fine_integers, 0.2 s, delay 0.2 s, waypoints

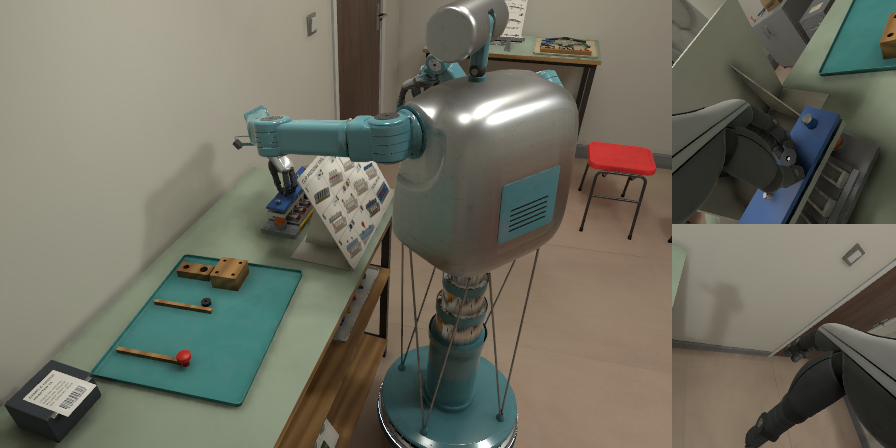R 516 -181 242, 0 0 -100, 100 0 0, 96, tips 15 -12 123, 21 106 124, 4 106 125. L 466 329 121, 0 -1 -100, 97 26 0, 18, tips 16 -29 124, 24 -63 125, 6 -62 125. Base. Camera -771 836 898, 72 -40 -57, -50 -86 -3
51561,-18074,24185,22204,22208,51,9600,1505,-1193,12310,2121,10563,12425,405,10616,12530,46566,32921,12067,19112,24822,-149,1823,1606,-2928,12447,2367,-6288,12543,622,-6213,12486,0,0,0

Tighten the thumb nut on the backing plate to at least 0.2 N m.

51527,-18083,24203,22207,22220,-7,9600,1501,-1190,12311,2123,10560,12426,403,10614,12531,46527,33030,12167,24509,19641,26,367,1408,-3519,12257,2367,-5888,12443,622,-6118,12390,-38,45,0
